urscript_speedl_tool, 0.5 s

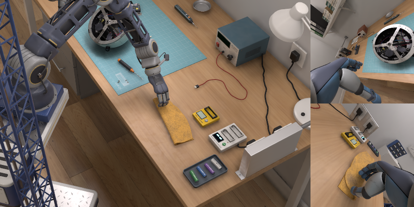R 60 1531 1372, 3 100 -6, 45 -6 -89, 36, tips 12 15 104, 18 63 105, 3 63 105, -11 64 102. L -347 1320 1671, 0 100 0, -24 0 -97, 81, tips 13 10 103, 18 -89 104, 3 -89 105, -11 -90 102. Camera 2313, 2 75 66, 100 -2 0

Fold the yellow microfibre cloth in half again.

speedl(in_tool([0.000, -0.004, 0.030, -0.01, 0.00, 0.00]), a=5) # right
rq_move(166) # right
set_thumb([0.001, 0.010, 0.002]) # right
set_index([0.001, -0.012, 0.001]) # right
set_middle([0.000, -0.010, 0.000]) # right
set_ring([0.000, -0.010, 0.000]) # right
speedl(in_tool([0.000, 0.000, 0.000, 0.00, 0.00, 0.00]), a=5) # left
rq_move(0) # left
set_thumb([0.000, 0.000, 0.000]) # left
set_index([0.000, 0.000, 0.000]) # left
set_middle([0.000, 0.000, 0.000]) # left
set_ring([0.000, 0.000, 0.000]) # left
